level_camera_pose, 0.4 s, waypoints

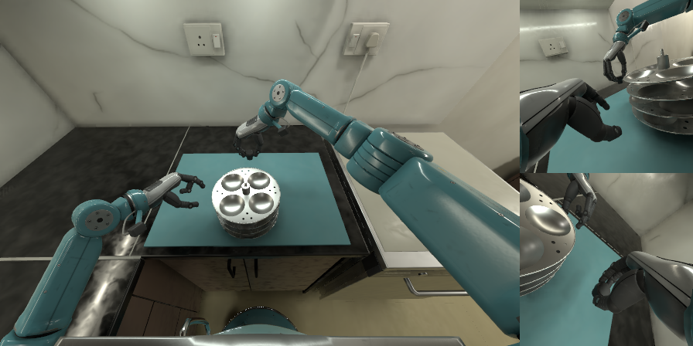R -36 397 451, 0 100 1, -99 0 11, 25, tips 16 26 124, 24 65 125, 7 66 125. L -185 426 298, 58 79 22, -24 42 -87, 25, tips 16 -19 125, 16 -74 126, 6 -43 74. Base. Head 0 48. Camera 509, 0 74 67, 100 0 0
R491599363500600501401500511025t500500500i500500500m500500500 L454606325558579522476542413025t500500500i500500500m500500500 B500500500 E500500

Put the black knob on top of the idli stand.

R491578356500600500400500493010t501515496i499492498m500492497 L454607325558579522476542413025m500499500
